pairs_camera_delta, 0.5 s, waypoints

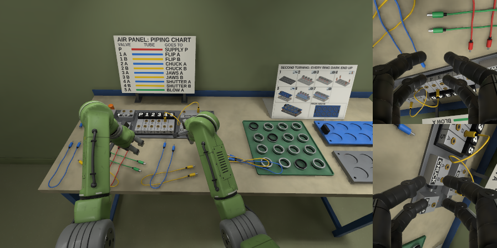R 18 28 807, -15 8 99, -32 -95 2, 22, tips 19 -19 146, 18 19 146, -18 18 147, -18 -18 147. L -213 88 724, 14 43 89, -91 -31 29, 23, tips 18 19 147, 18 -19 146, -18 -19 147, -18 19 147. Base. Head 0 46. Camera 742, 0 -70 -72

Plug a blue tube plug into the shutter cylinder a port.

R: position x=-29 y=+11 z=+17 rotation rx=+2.7 ry=+3.4 rz=+32.8 thumb thumb_x=+0 thumb_y=+1 thumb_z=+0 index index_x=+0 index_y=+0 index_z=+0 middle middle_x=+0 middle_y=+0 middle_z=+0 ring ring_x=+0 ring_y=+0 ring_z=+0 | L: position x=+0 y=+0 z=+0 thumb thumb_x=+0 thumb_y=-1 thumb_z=+0 index index_x=+0 index_y=+0 index_z=+0 middle middle_x=+0 middle_y=+0 middle_z=+0 ring ring_x=+0 ring_y=+0 ring_z=+0 | base forward=+0 left=+0 turn_left=+0.0
